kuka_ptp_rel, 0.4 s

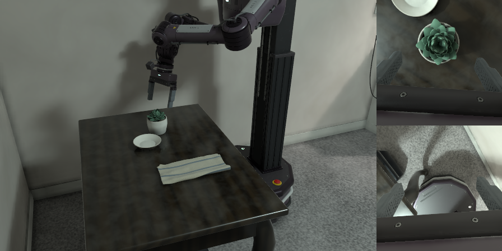R joints -15 13 -11 129 11 -105 34, 371 -214 175, 13 -7 -99, -50 -87 0, 110. L joints 59 32 -73 85 -81 -40 162, 526 157 133, 23 11 -97, 44 -90 0, 110. Torso joints 739. Camera 860 1414 680, -30 -84 -45, -94 35 -1

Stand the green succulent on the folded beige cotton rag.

L: PTP_REL {A1 -1.50, A2 -0.51, A3 -0.98, A4 -3.58, A5 5.01, A6 -0.47, A7 -4.75}
